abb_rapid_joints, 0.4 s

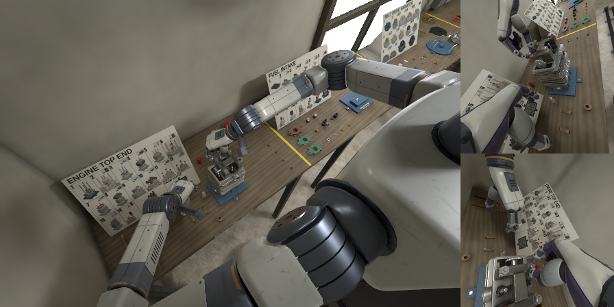R joints 69 12 -99 91 44 -48 42, 484 125 225, 0 0 -100, 59 80 0, 0, tips 22 39 124, 24 62 124, 7 44 74, -10 40 66, -21 39 60. L joints 19 72 -55 109 72 -29 -19, 417 295 170, 0 1 -100, -67 74 0, 81, tips 15 2 124, 24 -95 125, 6 -95 125, -10 -40 66, -22 -39 59. Torso joints 939. Base. Camera 88 344 950, 44 -31 -84, -58 -82 0
T_ROB_R: MoveAbsJ [68.9,11.5,-99.3,91.5,44.3,-47.6,42.1], vmax, fine, tool0;
T_ROB_R: g_MoveTo 0.0;
T_ROB_R: Set_thumb [22.4,39.2,124.4];
T_ROB_R: Set_index [24.2,61.7,124.3];
T_ROB_R: Set_middle [6.6,44.0,74.3];
T_ROB_R: Set_ring [-10.0,40.2,65.8];
T_ROB_R: Set_little [-21.0,38.7,59.7];
T_ROB_L: MoveAbsJ [19.5,72.1,-55.4,109.1,72.4,-29.1,-19.5], vmax, fine, tool0;
T_ROB_L: g_MoveTo 81.5;
T_ROB_L: Set_thumb [15.0,1.6,124.4];
T_ROB_L: Set_index [23.5,-94.8,125.4];
T_ROB_L: Set_middle [6.1,-94.9,125.4];
T_ROB_L: Set_ring [-10.3,-40.3,65.9];
T_ROB_L: Set_little [-21.6,-39.2,59.3];
Set_torso [938.6];
Set_base [0.0,0.0,0.0];

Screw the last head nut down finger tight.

T_ROB_R: MoveAbsJ [68.8,11.4,-99.1,91.6,43.7,-47.7,42.6], vmax, fine, tool0;
T_ROB_R: g_MoveTo 22.1;
T_ROB_R: Set_thumb [34.8,17.4,121.9];
T_ROB_R: Set_index [24.5,71.4,124.2];
T_ROB_R: Set_middle [6.5,44.0,74.4];
T_ROB_R: Set_ring [-10.2,39.9,65.2];
T_ROB_R: Set_little [-20.8,38.7,59.7];
T_ROB_L: MoveAbsJ [19.4,72.1,-55.3,109.4,71.9,-29.2,-19.0], vmax, fine, tool0;
T_ROB_L: Set_thumb [15.1,1.9,124.7];
T_ROB_L: Set_middle [6.1,-94.7,125.3];
T_ROB_L: Set_ring [-10.4,-40.3,65.4];
T_ROB_L: Set_little [-20.7,-38.6,59.5];
